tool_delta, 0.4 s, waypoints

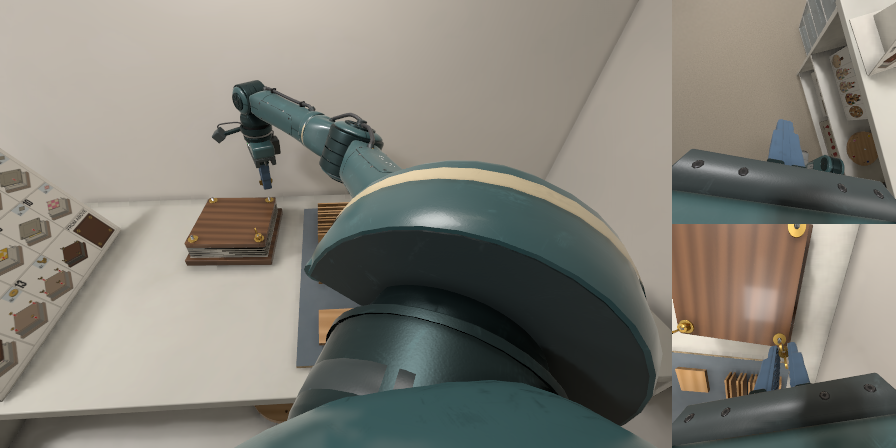R -181 407 651, 0 100 0, -39 0 92, 13. L -470 318 -138, -34 93 17, 44 0 90, 0. Base. Head -64 40. Camera 523, 0 64 77, 100 0 0

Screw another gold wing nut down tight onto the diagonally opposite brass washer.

R503501501500499500496 L501498503500500500500 B580544499 E500500
